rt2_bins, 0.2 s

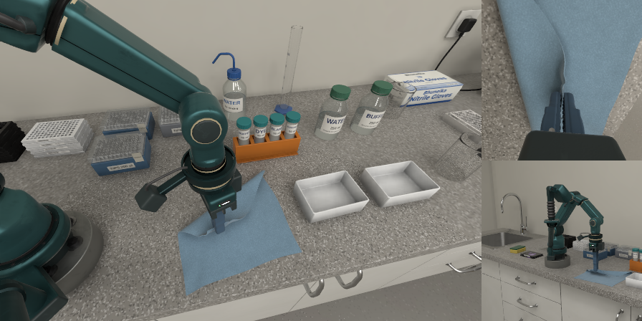R 199 -218 43, -1 0 -100, -47 -88 0, 3. Camera 67 -356 407, 58 38 -72, 55 -83 0

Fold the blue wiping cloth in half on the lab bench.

0 122 119 132 128 128 99 239
